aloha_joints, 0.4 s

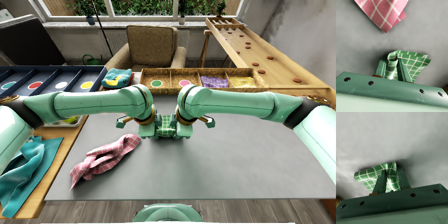R joints 88 27 -84 119 103 -103 32, 440 -35 786, 7 18 -98, -100 1 -7, 27. L joints 89 30 -85 120 103 -101 31, 439 51 785, 6 -18 -98, 100 2 6, 26. Torso joints 181. Base. Head 0 52. Camera 215 0 1206, 62 0 -78, 0 -100 0
[1.553, 0.529, -1.481, 2.100, 1.804, -1.768, 0.537, 0.24, 1.536, 0.479, -1.464, 2.074, 1.797, -1.793, 0.553, 0.25, 0.181, 0.000, 0.000, 0.000, -0.002, 0.901]

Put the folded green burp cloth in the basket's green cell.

[1.551, 0.528, -1.479, 2.087, 1.801, -1.765, 0.524, 0.10, 1.533, 0.477, -1.463, 2.059, 1.791, -1.790, 0.547, 0.11, 0.181, 0.000, 0.000, 0.000, -0.003, 0.900]
